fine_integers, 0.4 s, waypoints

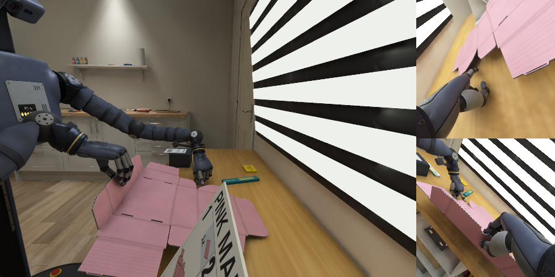R 421 -96 143, 27 9 -96, 91 31 29, 0, tips 15 39 124, 20 53 125, 4 49 125, -12 46 121, -28 49 109. L 626 193 -11, -1 0 -100, -35 94 1, 0, tips 33 -77 95, 27 -144 96, 5 -40 64, -10 -38 59, -22 -38 57. Base. Camera 653 -605 376, 1 98 -22, 100 -1 2
42098,-9639,14266,17181,24036,3528,0,1498,3875,12373,1961,5289,12531,381,4912,12481,-1244,4623,12079,-2784,4853,10932,62639,19279,-1090,5522,-30873,-65,0,3258,-7740,9467,2695,-14364,9650,543,-4046,6416,-981,-3772,5891,-2162,-3811,5652,0,0,0

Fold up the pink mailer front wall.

42088,-9621,14283,17173,24041,3531,0,1319,5765,11579,1958,4169,12063,448,4262,12131,-1202,4492,11990,-2697,4816,10873,63195,17173,-1168,5520,-30888,-62,0,3270,-7702,9517,2691,-14330,9681,540,-4001,6484,-1039,-3722,5843,-2136,-3813,5659,-13,-3,1
